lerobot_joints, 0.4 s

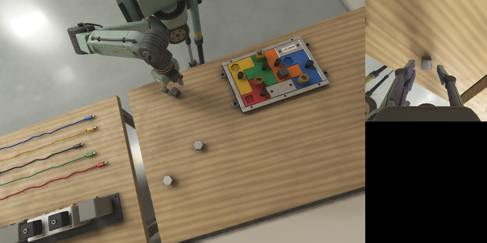R joints 95 107 -53 130 128 -104 16, 485 -112 77, 0 1 -100, 50 -86 0, 52. Torso joints 520. Base. Camera 875 -111 769, -33 -3 -94, 38 91 -16
{"j1.pos": 95.0, "j2.pos": 107.0, "j3.pos": -53.4, "j4.pos": 130.2, "j5.pos": 127.7, "j6.pos": -103.9, "j7.pos": 15.5, "grip.pos": 43, "t1.pos": 519.7, "forward.pos": 0.0, "left.pos": 0.0, "turn_left.pos": 0.0}

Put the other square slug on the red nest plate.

{"j1.pos": 96.7, "j2.pos": 104.8, "j3.pos": -58.9, "j4.pos": 135.2, "j5.pos": 122.8, "j6.pos": -99.7, "j7.pos": 15.4, "grip.pos": 43, "t1.pos": 521.8, "forward.pos": 0.1, "left.pos": 0.0, "turn_left.pos": 0.0}
